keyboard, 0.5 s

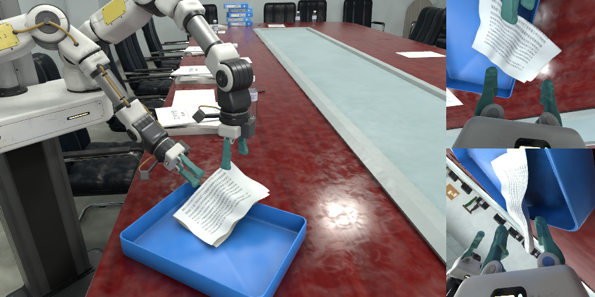R -77 442 742, 73 53 -43, -24 79 57, 45. L 21 372 716, 0 100 0, 50 0 87, 72. Camera 535, -1 44 90, 100 2 0

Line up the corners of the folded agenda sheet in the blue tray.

R> d21 f15 s14 x45
